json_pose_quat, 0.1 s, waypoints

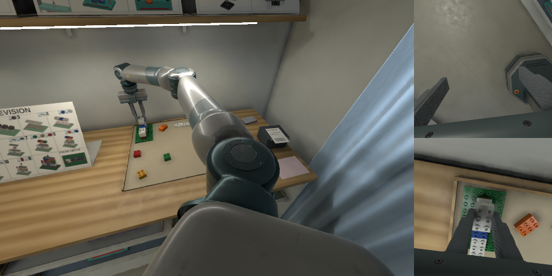R 661 -658 85, 0 0 -100, -83 -55 0, 31. L 495 489 425, 0 0 -100, 0 -100 0, 128. Base. Head -72 41. Camera 80 -80 579, 22 -72 -66, -95 -30 0
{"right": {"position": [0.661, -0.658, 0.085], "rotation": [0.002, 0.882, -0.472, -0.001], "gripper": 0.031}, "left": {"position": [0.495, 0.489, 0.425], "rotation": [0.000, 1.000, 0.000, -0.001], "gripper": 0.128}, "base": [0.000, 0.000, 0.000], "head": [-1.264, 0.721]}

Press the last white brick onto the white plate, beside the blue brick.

{"right": {"position": [0.660, -0.658, 0.082], "rotation": [-0.001, 0.880, -0.475, 0.000], "gripper": 0.000}, "left": {"position": [0.494, 0.489, 0.425]}, "head": [-1.260, 0.720]}
